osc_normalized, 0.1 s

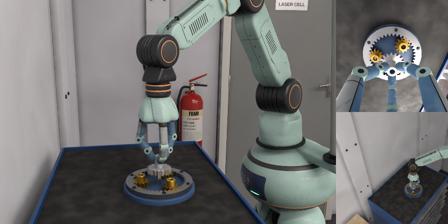R 476 202 86, -1 -1 -100, -84 54 0, 16, tips 0 -15 147, 14 9 147, -13 8 146. Base. Camera 709 926 364, -33 -92 -22, -94 33 0

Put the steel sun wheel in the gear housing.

[0.000, 0.001, -0.030, -0.003, -0.003, -0.017, 0.98, 0.000, 0.000, 0.000, 0.000, 0.000, 0.000, 0.000, 0.000, 0.000, 0.000, 0.000, 0.000]
